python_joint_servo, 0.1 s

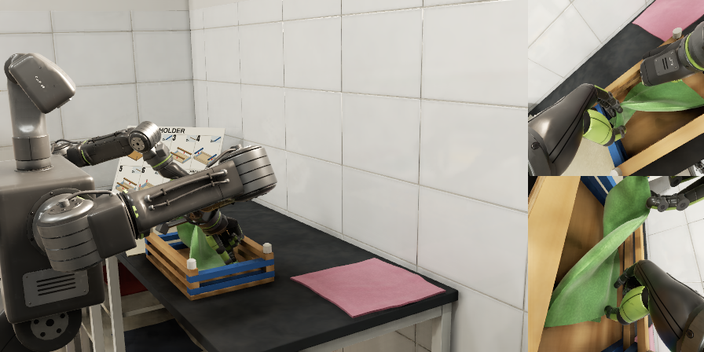R joints 102 4 -112 101 -129 56 -131, 468 105 30, 36 -22 -91, 50 86 -1, 23, tips 14 20 125, 14 73 125, 6 43 74, -10 40 66, -21 39 60. L joints 84 71 -68 128 78 -82 52, 405 247 129, -13 -7 -99, -99 11 13, 22, tips 15 -28 124, 24 -65 125, 7 -66 126, -10 -40 66, -21 -40 59. Torso joints 305. Base. Camera -138 -1168 549, 47 85 -21, 87 -49 -3
right.servo_j([1.784, 0.072, -1.946, 1.771, -2.253, 0.971, -2.290])
right.gripper.move(0.023)
right.move_thumb(0.014, 0.020, 0.125)
right.move_index(0.014, 0.073, 0.125)
right.move_middle(0.006, 0.043, 0.074)
right.move_ring(-0.010, 0.040, 0.066)
right.move_little(-0.021, 0.039, 0.060)
left.servo_j([1.473, 1.238, -1.181, 2.234, 1.370, -1.439, 0.907])
left.gripper.move(0.022)
left.move_thumb(0.015, -0.028, 0.124)
left.move_index(0.024, -0.065, 0.125)
left.move_middle(0.007, -0.066, 0.126)
left.move_ring(-0.010, -0.040, 0.066)
left.move_little(-0.021, -0.040, 0.059)
torso.move(0.305)
base.move(0.000, 0.000, 0.000)

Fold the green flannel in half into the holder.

right.servo_j([1.779, 0.073, -1.950, 1.770, -2.257, 0.968, -2.290])
right.gripper.move(0.015)
right.move_thumb(0.015, 0.026, 0.125)
right.move_index(0.015, 0.068, 0.125)
right.move_middle(0.006, 0.043, 0.075)
right.move_ring(-0.010, 0.040, 0.065)
left.servo_j([1.473, 1.239, -1.181, 2.233, 1.371, -1.438, 0.906])
left.move_index(0.023, -0.066, 0.126)
left.move_middle(0.007, -0.065, 0.126)
left.move_little(-0.021, -0.039, 0.060)
